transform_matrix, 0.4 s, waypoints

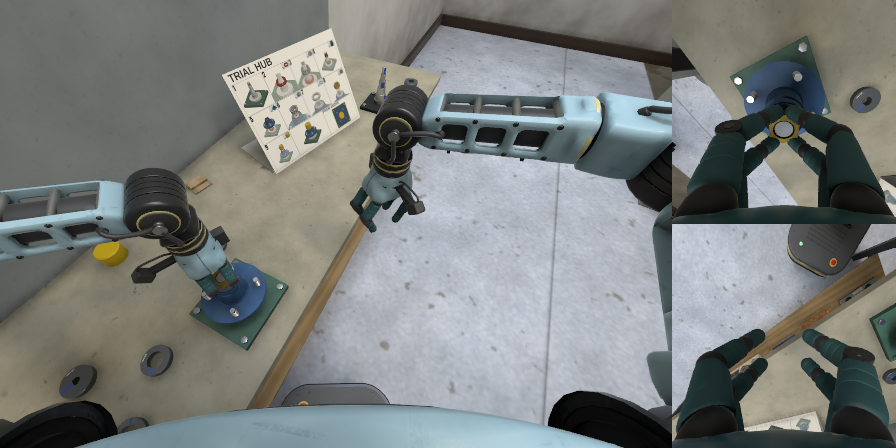R 454 -96 181, 0 0 -100, -43 90 0, 38, tips 19 -27 131, 19 27 131, -19 28 131, -19 -27 132. L 342 217 141, 0 0 -100, 81 59 0, 2, tips 19 9 130, 19 -9 131, -19 -12 129, -19 12 131. Base. Camera 126 -1 622, 57 -1 -82, -2 -100 0
right matrix: -0.905 -0.426 -0.004 0.454 -0.426 0.905 0.000 -0.096 0.004 0.002 -1.000 0.181; gripper: 0.038; thumb: 0.019 -0.027 0.131; index: 0.019 0.027 0.131; middle: -0.019 0.028 0.131; ring: -0.019 -0.027 0.132
left matrix: -0.589 0.808 0.000 0.342 0.808 0.589 -0.001 0.217 -0.001 -0.001 -1.000 0.141; gripper: 0.002; thumb: 0.019 0.009 0.130; index: 0.019 -0.009 0.131; middle: -0.019 -0.012 0.129; ring: -0.019 0.012 0.131
base: 0.000 0.000 0.000

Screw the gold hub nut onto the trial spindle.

right matrix: -0.905 -0.426 -0.004 0.454 -0.426 0.905 0.001 -0.096 0.003 0.002 -1.000 0.181; index: 0.019 0.028 0.131
left matrix: 0.427 0.904 0.001 0.343 0.904 -0.426 -0.002 0.217 -0.001 0.002 -1.000 0.140; gripper: 0.000; thumb: 0.019 0.003 0.127; index: 0.020 0.007 0.123; middle: -0.018 -0.001 0.125; ring: -0.018 -0.005 0.123
